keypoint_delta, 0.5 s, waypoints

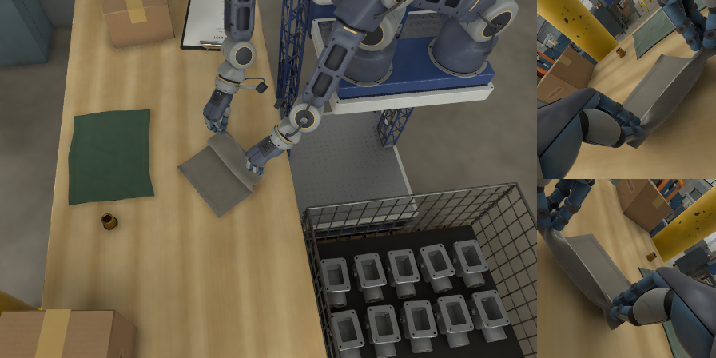R -103 964 695, 4 99 -10, -63 -5 -78, 0, tips 12 31 105, 17 42 106, 2 41 106, -11 38 102. L -6 965 584, -10 99 6, 85 5 52, 0, tips 13 -32 105, 18 -43 106, 4 -44 105, -11 -38 103. Camera 1049, 2 87 49, 100 -3 0

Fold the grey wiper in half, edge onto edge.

R538543534501500501501500501t503519494i499489496m501495497r500500500 L538543534501499501501499501t501483493i499510496m500506497r500499500
